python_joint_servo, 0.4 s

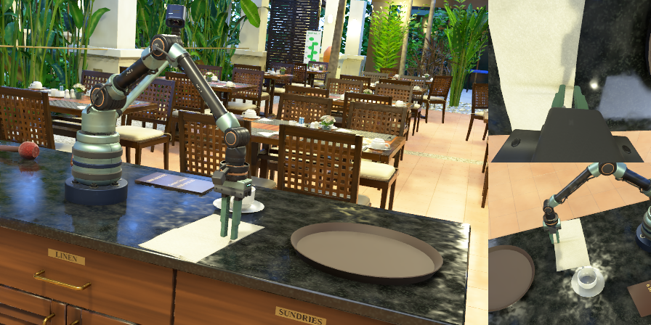R joints 15 50 83 48 -97, 473 -128 26, 0 0 -100, 99 -14 0, 17. Camera 968 -1354 492, -35 91 -21, 92 37 8
arm.servo_j([0.265, 0.865, 1.444, 0.836, -1.694])
arm.gripper.move(0.017)

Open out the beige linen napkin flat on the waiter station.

arm.servo_j([0.265, 0.890, 1.440, 0.815, -1.694])
